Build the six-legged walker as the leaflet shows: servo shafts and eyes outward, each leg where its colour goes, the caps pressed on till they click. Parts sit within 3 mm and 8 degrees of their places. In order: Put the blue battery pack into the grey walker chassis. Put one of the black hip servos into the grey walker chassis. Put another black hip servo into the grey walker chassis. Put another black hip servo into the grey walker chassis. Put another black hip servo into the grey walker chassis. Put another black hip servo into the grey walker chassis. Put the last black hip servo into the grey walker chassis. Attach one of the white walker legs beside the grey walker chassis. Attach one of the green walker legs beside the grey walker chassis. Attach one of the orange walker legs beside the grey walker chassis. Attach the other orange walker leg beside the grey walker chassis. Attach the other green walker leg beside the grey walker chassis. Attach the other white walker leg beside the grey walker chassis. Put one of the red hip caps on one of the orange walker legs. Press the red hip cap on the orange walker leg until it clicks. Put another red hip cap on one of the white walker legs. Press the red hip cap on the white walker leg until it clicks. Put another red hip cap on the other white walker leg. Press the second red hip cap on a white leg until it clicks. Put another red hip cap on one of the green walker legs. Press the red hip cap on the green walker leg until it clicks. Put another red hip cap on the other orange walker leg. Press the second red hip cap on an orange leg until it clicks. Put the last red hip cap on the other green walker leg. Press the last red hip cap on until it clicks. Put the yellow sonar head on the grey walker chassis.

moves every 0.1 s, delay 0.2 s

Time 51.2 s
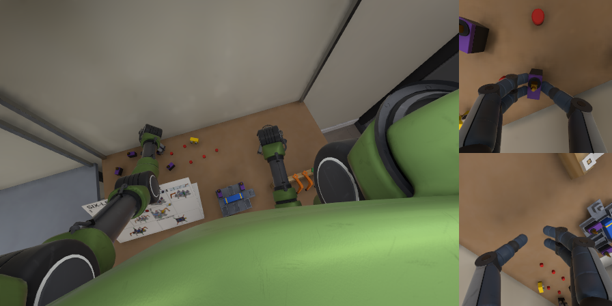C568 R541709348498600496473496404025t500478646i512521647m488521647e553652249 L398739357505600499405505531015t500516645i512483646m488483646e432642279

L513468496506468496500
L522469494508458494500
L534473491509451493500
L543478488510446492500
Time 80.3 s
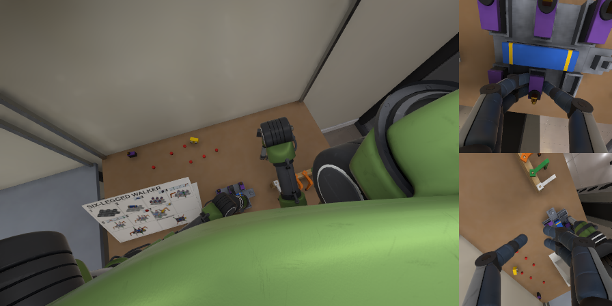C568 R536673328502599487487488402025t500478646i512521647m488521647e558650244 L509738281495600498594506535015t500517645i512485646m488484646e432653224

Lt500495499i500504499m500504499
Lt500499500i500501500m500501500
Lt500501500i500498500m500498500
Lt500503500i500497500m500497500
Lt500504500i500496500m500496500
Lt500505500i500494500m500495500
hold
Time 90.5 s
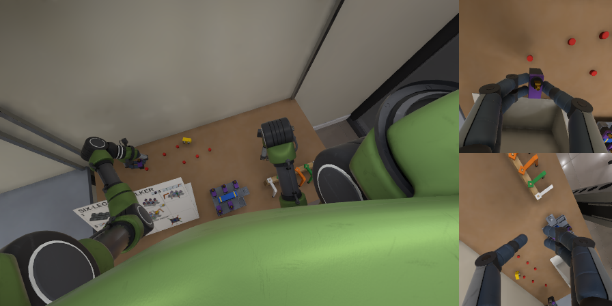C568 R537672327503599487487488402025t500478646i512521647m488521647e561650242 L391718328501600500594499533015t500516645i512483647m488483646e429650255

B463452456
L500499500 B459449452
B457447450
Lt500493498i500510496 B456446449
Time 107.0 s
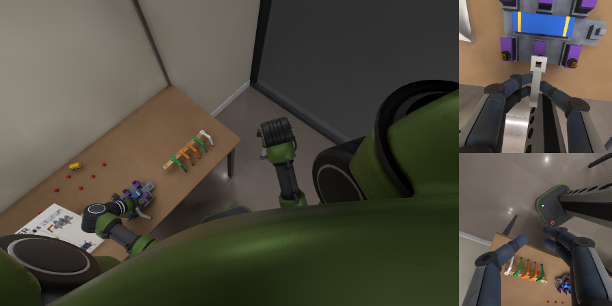C568 R536673328502599487487488402025t500478646i512521647m488521647e558650244 L394727274495600495565506576007t500513645i512489647m488488646e462653226

L500505500
L500504500
L500504499
L500505499
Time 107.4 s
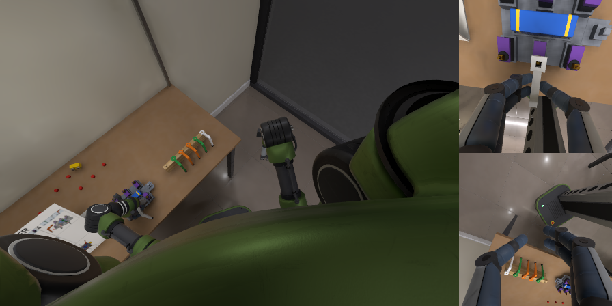C568 R536673328502599487487488402025t500478646i512521647m488521647e558650244 L394729274495600495565507576007t500513645i512489647m488488646e461653226

L500506500
L500506500
L500504500
hold
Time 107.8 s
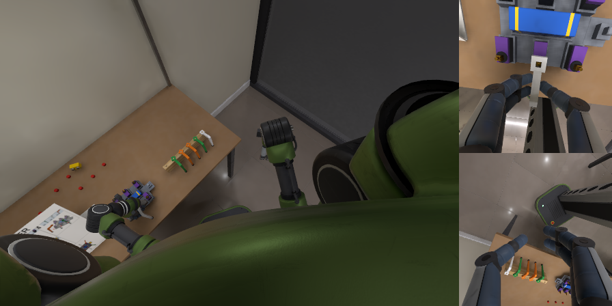C568 R536673328502599487487488402025t500478646i512521647m488521647e558650244 L394731274495600495565507576007t500513645i512489647m488488646e461653226

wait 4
L500501500
hold
hold
Lt500494498i500506498m500505498
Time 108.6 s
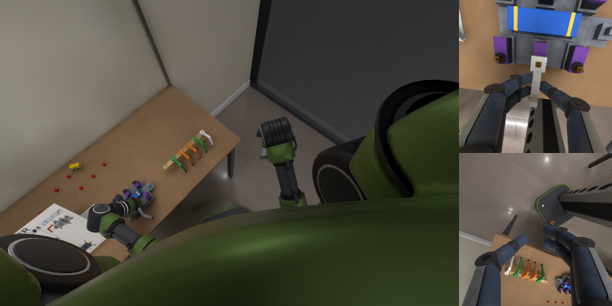C568 R536673328502599487487488402025t500478646i512521647m488521647e558650244 L394732274495600495565507576007t500513645i512489647m488488646e460653227

Lt500498499i500502499m500502499
Lt500501500i500499500m500499500
Lt500502500i500498500m500498500
Lt500503500i500497500m500497500
Lt500504500i500496500m500496500
Lt500505500i500494500m500495500
Lt500503500
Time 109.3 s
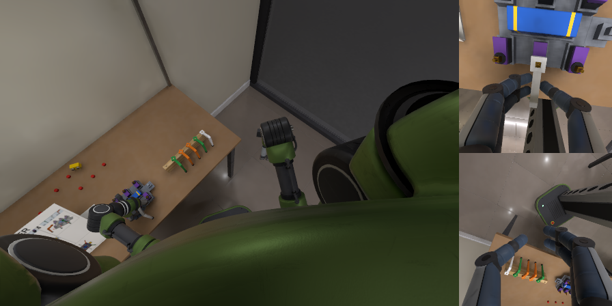C568 R536673328502599487487488402025t500478646i512521647m488521647e558650244 L394732274495600495565507576013t500516645i512486647m488486646e460653227

hold
hold
Lt500501500
hold
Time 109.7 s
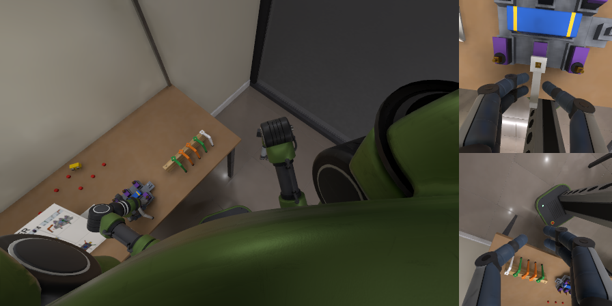C568 R536673328502599487487488402025t500478646i512521647m488521647e558650244 L394732274495600495565507576022t500520645i512481647m488481647e460653227

hold
L500497499
L501492499t500501500i500499499m500498500
L501484499
L501476501i500499500
L503470507499500500500
L508468515
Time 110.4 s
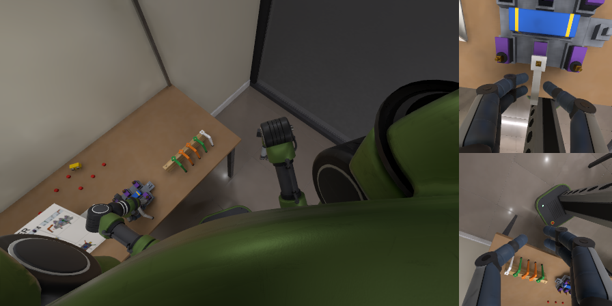C568 R536673328502599487487488402025t500478646i512521647m488521647e558650244 L394729274495600496565507576024t500521645i512480646m488480647e462653226

L518472530
L527478545499501499500
L535486558500502498500
L539490566
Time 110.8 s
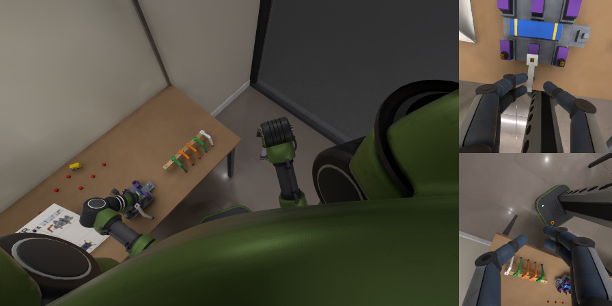C568 R536673328502599487487488402025t500478646i512521647m488521647e558650244 L399718283495600494565508576024t500521645i512480647m488479647e460653223

L542494570502501498500
L544495571502501498500
L544497572
L544497571
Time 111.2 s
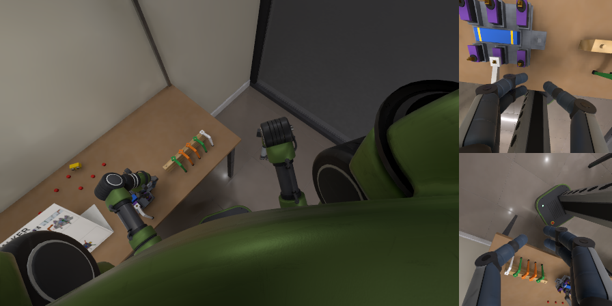C568 R536673328502599487487488402025t500478646i512521647m488521647e558650244 L411715303496600494566507574024t500521645i512480647m488479647e451654225

L541501565502500499500
L536505556
L526513540502499500500
L516518525
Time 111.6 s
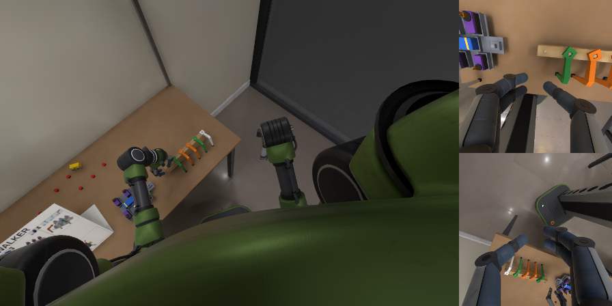C568 R536673328502599487487488402025t500478646i512521647m488521647e558650244 L427715329497600495567506574024t500521645i512480647m488479647e444655237

L508521512501499501500
L503520504
L500515500
L500510499
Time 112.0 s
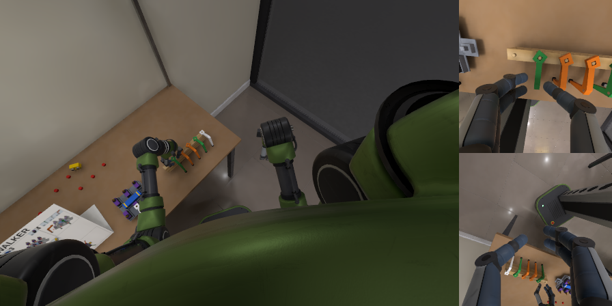C568 R536673328502599487487488402025t500478646i512521647m488521647e558650243 L431721336496600495566506575024t500521645i512480647m488479647e442654242

hold
L500502500
hold
L500500499
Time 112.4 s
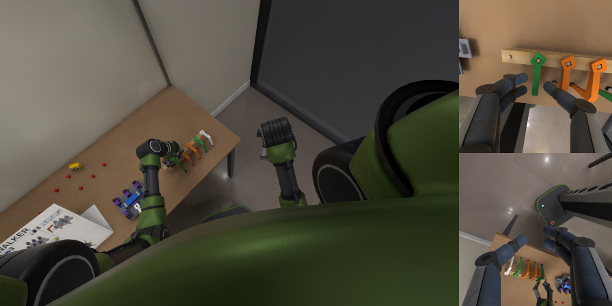C568 R536673328502599487487488402025t500478646i512521647m488521647e558650244 L431725336496600496566506575024t500521645i512480647m488479647e442654243

hold
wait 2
L500503498
L500507498500500499500
L500511498
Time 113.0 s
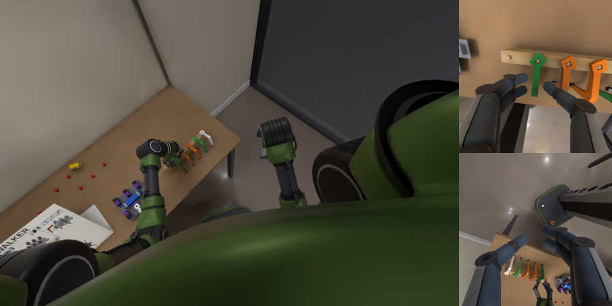C568 R536673328502599487487488402025t500478646i512521647m488521647e558650244 L431725336496600496566506575024t500521645i512480647m488479647e442654243

L500512498
L500512498
L500510499t500497500i500505500m500504500
L500508499t500496500m500505500
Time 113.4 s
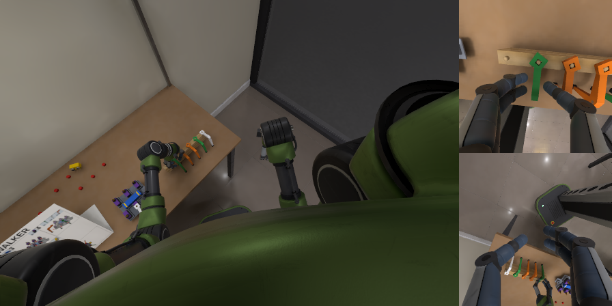C568 R536673328502599487487488402025t500478646i512521647m488521647e558650244 L431729336497600496566505575024t500521645i512480647m488479647e442654243

L500505500i500505500m500505500
Lt500496500i500506500m500505500
Lt500496500i500505500m500505500
L501500499t500496500i500506500m500505500
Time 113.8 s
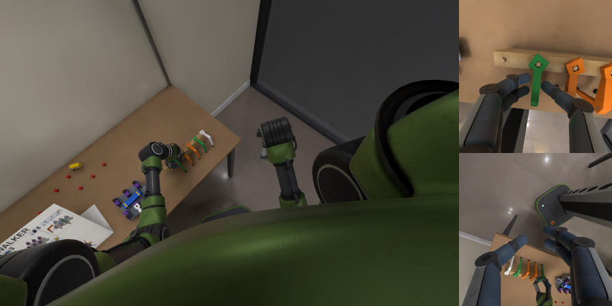C568 R536673328502599487487488402025t500478646i512521647m488521647e558650244 L430732336497600496566505575015t500517645i512485647m488485647e442654244

Lt500496501i500506500m500505500
Lt500501500i500501499m500505500
L500499499t500498499i500503498m500502499
L500497499t500494497i500505497m500504498
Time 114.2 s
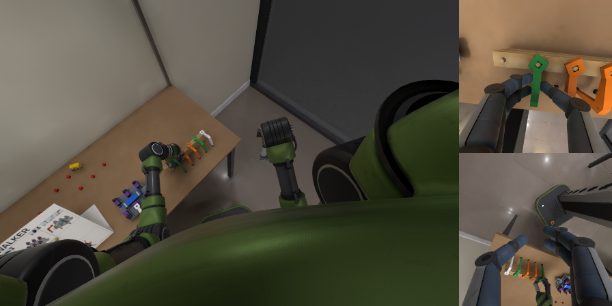C568 R536673328502599487487488402025t500478646i512521647m488521647e558650244 L431732336497600496566505575009t500515646i512489648m488488647e442654244

L500494499t500490496i500507497m500505497
L500490499
L500486499t500492497
L500480499i500507498m500506498
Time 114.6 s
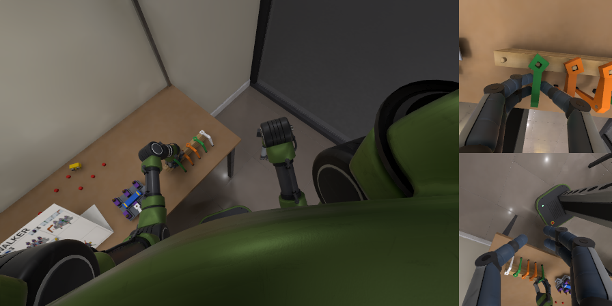C568 R536673328502599487487488402025t500478646i512521647m488521647e558650244 L431729336497600496566505575007t500514645i512489646m488489646e442654244

L499475498500499500500
L492472497500496499500
L482471493500492498500
L467474481500487497500
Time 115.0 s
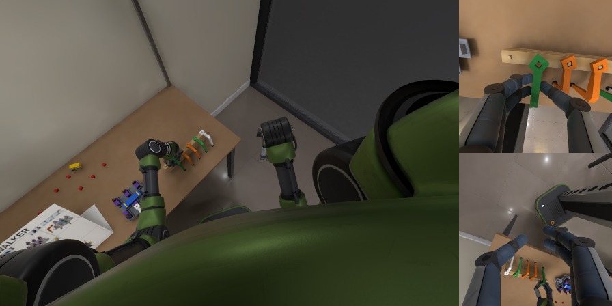C568 R536673328502599487487488402025t500478646i512521647m488521647e558650244 L429721335497600496564505576007t500514645i512489647m488489647e442654242

L456479468500483498500
L448487452500480499500
L447493442499479500500
L455500432499479501500
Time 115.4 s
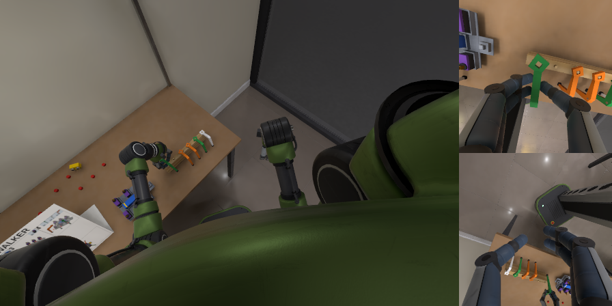C568 R536673328502599487487488402025t500478646i512521647m488521647e558650243 L417715326501600496550503586007t500514645i512489647m488489647e444655235

L467504428499480502500
L485509430498482503500
L499512437498485503500
L507517452499489503500
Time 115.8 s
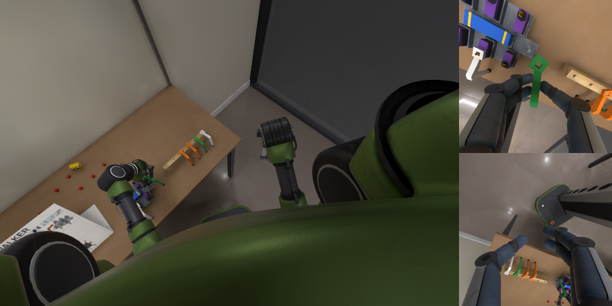C568 R536673328502599487487488402025t500478646i512521647m488521647e559650244 L404716303501600496528504596007t500514645i512489647m488489647e454653223

L508519466499492502500
L505520481
L502518492
L500515498500499501500
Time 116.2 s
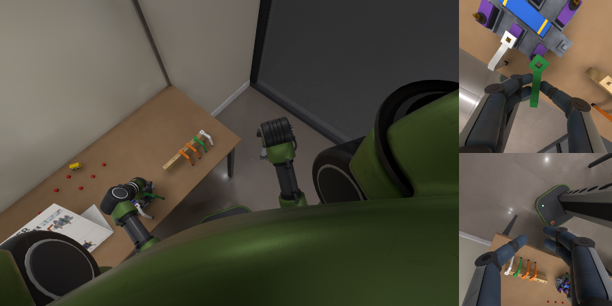C568 R536673328502599487487488402025t500478646i512521647m488521647e558650244 L406722289500600495517505598007t500514645i512489647m488489647e463651216

L500510500
L501506499
hold
L500501500
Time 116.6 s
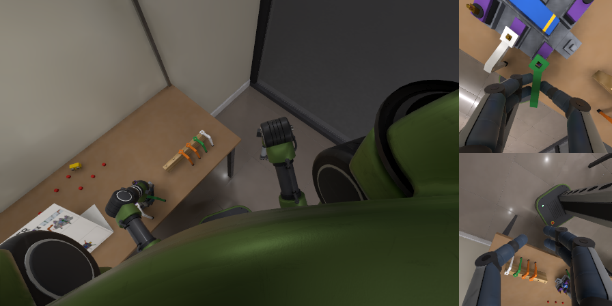C568 R536673328502599487487488402025t500478646i512521647m488521647e559650244 L406726289499600495516506599007t500514645i512489647m488489647e464651215

L500500500
hold
hold
hold
L500503499499500500500
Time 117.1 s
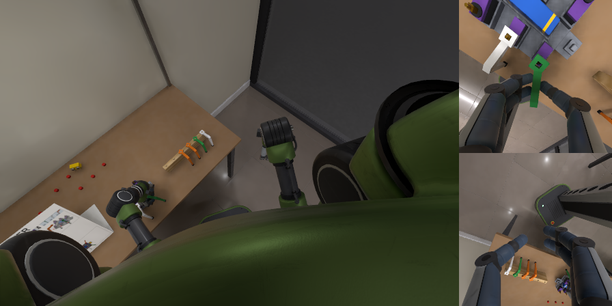C568 R536673328502599487487488402025t500478646i512521647m488521647e558650244 L406726289499600495516505599007t500514645i512489647m488489647e464651215

L500506500498499501500
L500508500
L500508500
L500506499
L500505499
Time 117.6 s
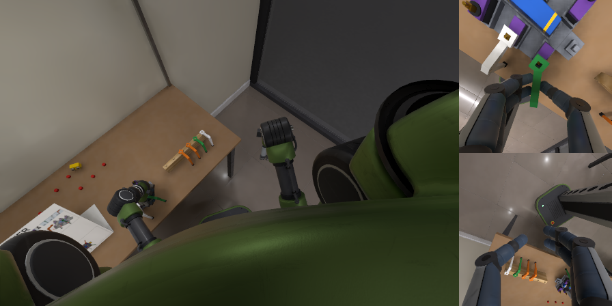C568 R536673328502599487487488402025t500478646i512521647m488521647e558650244 L406729289498600493515507599007t500514645i512489647m488489647e463651216

L500504499
L500504499
L500505499
L500506500
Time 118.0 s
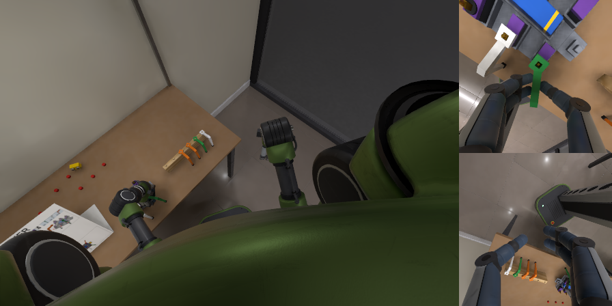C568 R536673328502599487487488402025t500478646i512521647m488521647e558650244 L406730289498600493515507599007t500514645i512489647m488489647e462651216

L500505500
hold
hold
Lt500495498i500505498m500505498
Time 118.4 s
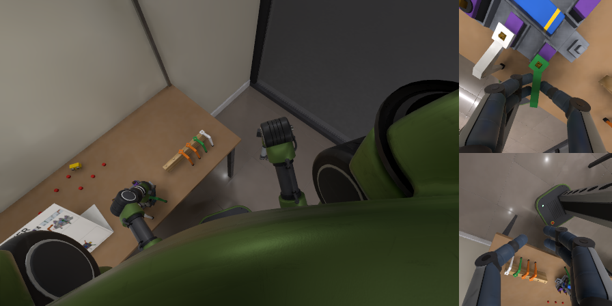C568 R536673328502599487487488402025t500478646i512521647m488521647e558650244 L406732289498600493515507599007t500514645i512489647m488489647e462651216

Lt500498499i500502499m500502499
Lt500501500i500499500m500499500
Lt500502500i500498500m500498500
Lt500503500i500497500m500496500
Lt500504500i500496500m500496500
Lt500505500i500494500m500494500
Lt500503501
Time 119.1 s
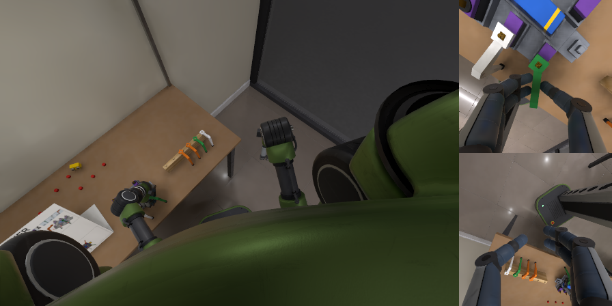C568 R536673328502599487487488402025t500478646i512521647m488521647e558650244 L406732289498600493515507599013t500516645i512487647m488486647e462651216

hold
hold
hold
hold
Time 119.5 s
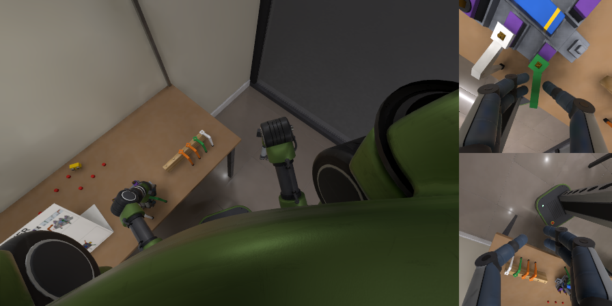C568 R536673328502599487487488402025t500478646i512521647m488521647e558650244 L406732289498600493515507599022t500520646i512481647m488481647e462651216

L500496499
L500492499t500501500i500498500m500499500
L500484499
L501477500500502500500m500499500
L501475502498509501500
L503477504497519503500
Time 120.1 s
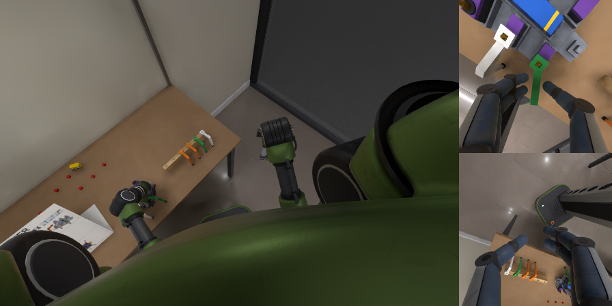C568 R536673328502599487487488402025t500478646i512521647m488521647e558650244 L406729289498600493515507599024t500521646i512480647m488480647e463651216

L505480509496531505500
L508481513496540507500
L511484519496547508500
L515488524497552509500
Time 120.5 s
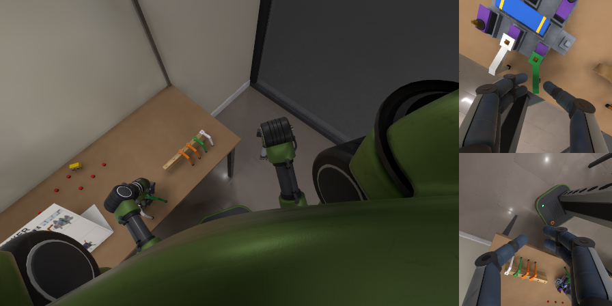C568 R536673328502599487487488402025t500478646i512521647m488521647e558650244 L407721291492599491539512591024t500521646i512479647m488480647e460652216

L518492528498554509500
L519494530498555508500
L520496531499555508500
L520497531499555508500
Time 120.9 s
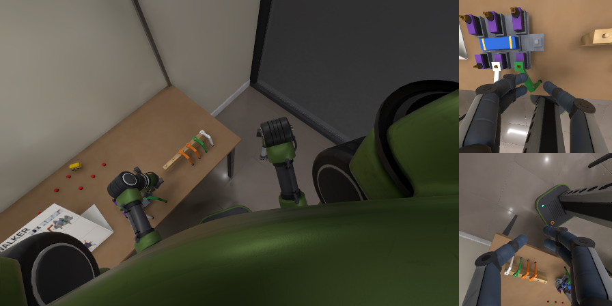C568 R536673328502599487487488402025t500478646i512521647m488521647e558650244 L412717300476597497583522552024t500521646i512479647m488480647e453653219

L520498531499555508500
L520498532499555508500
L520498533499555508500
L521499532499555508500
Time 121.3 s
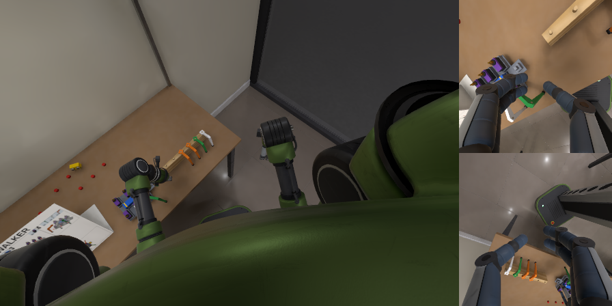C568 R536673328502599487487488402025t500478646i512521647m488521647e558650244 L419716313469594517593533482024t500521646i512479647m488480647e448654225

L521498532499555508500
L521498533498555508500
L520498533498555508500
L520498533497555508500
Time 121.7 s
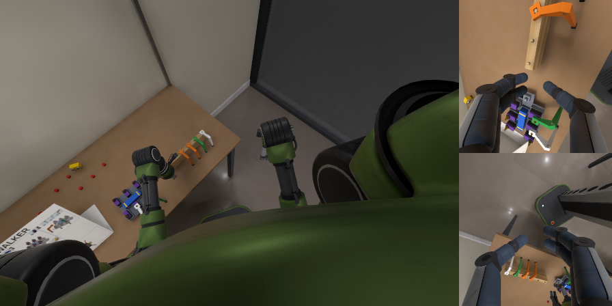C568 R536673328502599487487488402025t500478646i512521647m488521647e558650244 L425715323475592532564540435024t500521646i512479647m488480647e445655234

L520499532496555508500
L520499532494555507500
L520501531490554507500
L518503529486552506500
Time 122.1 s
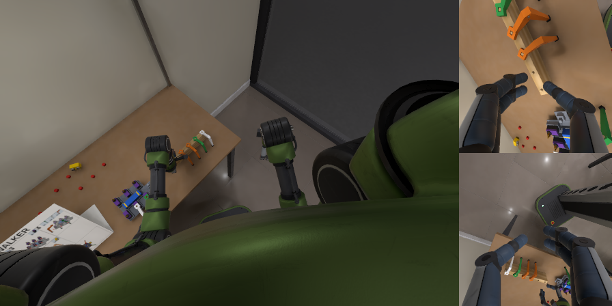C568 R536673328502599487487488402025t500478646i512521647m488521647e558650244 L432715335491591540506540409024t500521646i512479647m488480647e444654245

L515507523481544506500
L511510516478536505500
L508510509479525504500
L505509503483517503500
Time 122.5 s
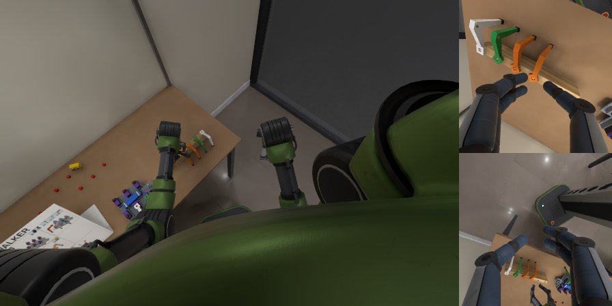C568 R536673328502599487487488402025t500478646i512521647m488521647e558650244 L438718345504598520446519418024t500521646i512479647m488480647e445650263

L502511500490509502500
L500514498
L500513498499501501500
L500509499
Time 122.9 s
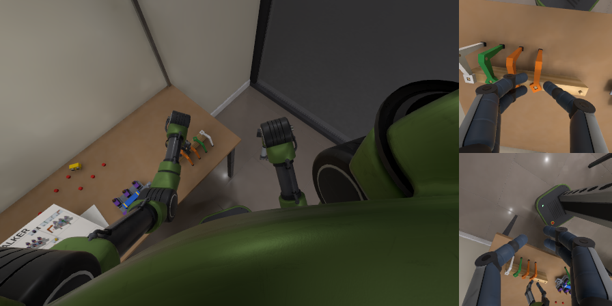C568 R536673328502599487487488402025t500478646i512521647m488521647e558650243 L439721346504600504434506425024t500521646i512479647m488480647e446646272

L500505500
hold
hold
hold
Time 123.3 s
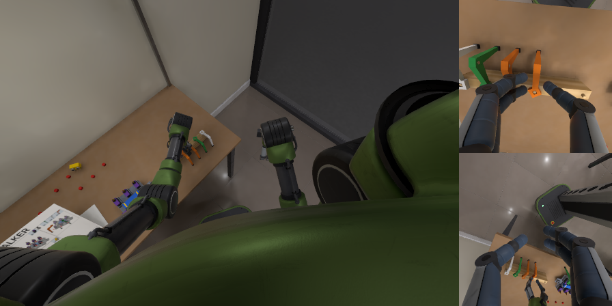C568 R536673328502599487487488402025t500478646i512521647m488521647e558650243 L440725346503600503434505425024t500521646i512479647m488480647e446646274

hold
hold
hold
L499499498
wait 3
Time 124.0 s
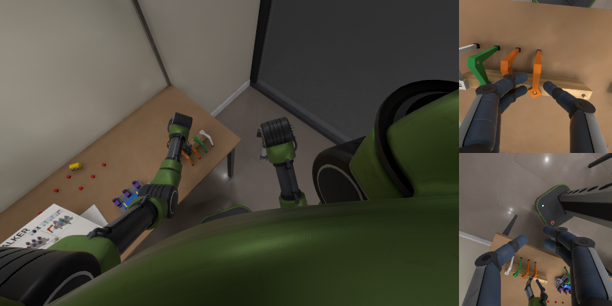C568 R536673328502599487487488402025t500478646i512521647m488521647e558650243 L439725346503600504434505425024t500521646i512479647m488480647e446646273

L500503499
L500507499
L500511499501500499500
L500512499
